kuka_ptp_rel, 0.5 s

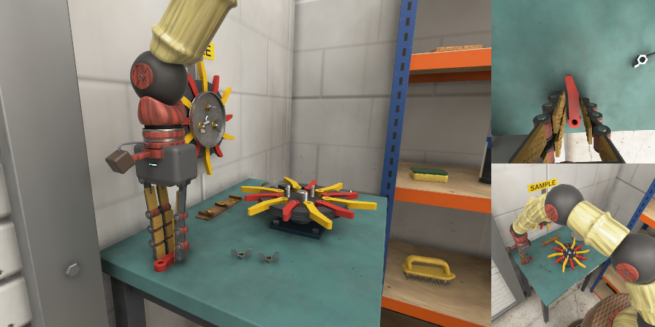R joints -3 45 29 67 0 39 99, 711 41 25, 0 0 -100, -100 9 0, 23. Torso joints 317. Base. Camera 430 372 260, 39 -90 -21, -92 -39 0

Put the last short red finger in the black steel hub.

GRIP(10.8)
